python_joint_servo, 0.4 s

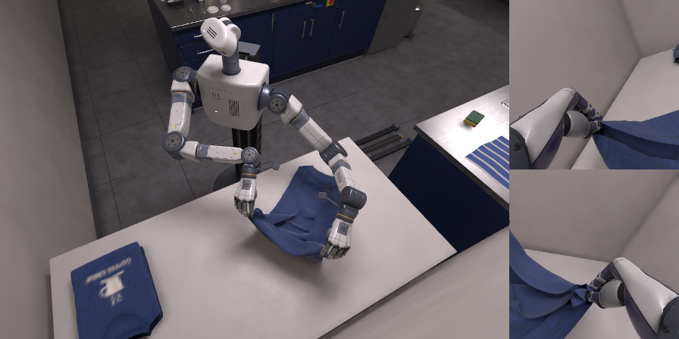R joints 76 -13 -87 85 12 -89 93, 540 249 212, 42 19 -88, 90 4 44, 0, tips 14 36 126, 20 51 126, 3 51 127, -13 46 122, -28 49 109. L joints 17 56 13 84 74 -54 -14, 608 548 212, 44 -17 -88, -90 -2 -44, 0, tips 16 -40 125, 22 -51 126, 4 -48 126, -12 -47 122, -28 -49 110. Torso joints 692. Base. Camera 1000 416 1183, -56 -18 -81, -31 95 0
right.servo_j([1.319, -0.233, -1.512, 1.483, 0.207, -1.546, 1.628])
right.gripper.move(0.000)
right.move_thumb(0.014, 0.036, 0.126)
right.move_index(0.020, 0.051, 0.126)
right.move_middle(0.003, 0.051, 0.127)
right.move_ring(-0.013, 0.046, 0.122)
right.move_little(-0.028, 0.049, 0.109)
left.servo_j([0.297, 0.972, 0.229, 1.465, 1.291, -0.942, -0.244])
left.gripper.move(0.000)
left.move_thumb(0.016, -0.040, 0.125)
left.move_index(0.022, -0.051, 0.126)
left.move_middle(0.004, -0.048, 0.126)
left.move_ring(-0.012, -0.047, 0.122)
left.move_little(-0.028, -0.049, 0.110)
torso.move(0.692)
base.move(0.000, 0.000, 0.000)

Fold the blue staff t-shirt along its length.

right.servo_j([1.308, -0.224, -1.506, 1.517, 0.201, -1.616, 1.652])
right.move_thumb(0.017, 0.059, 0.118)
right.move_index(0.020, 0.041, 0.122)
right.move_middle(0.004, 0.044, 0.123)
left.servo_j([0.357, 0.959, 0.178, 1.438, 1.325, -0.968, -0.293])
left.move_thumb(0.016, -0.057, 0.119)
left.move_index(0.020, -0.040, 0.122)
left.move_middle(0.004, -0.044, 0.124)
left.move_little(-0.028, -0.050, 0.109)
